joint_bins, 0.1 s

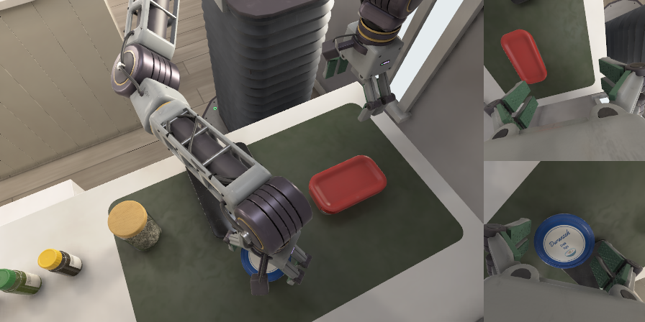R joints 64 32 -44 61 54 -104 70, 720 -350 111, 0 -1 -100, -82 -58 0, 110. L joints 99 15 -89 90 -82 93 -15, 527 -61 220, 0 0 -100, -100 0 0, 112. Torso joints 330. Camera 824 -425 712, -45 18 -88, 42 91 -4

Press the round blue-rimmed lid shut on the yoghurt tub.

128 128 128 128 128 128 128 254 128 128 128 128 128 128 128 255 128
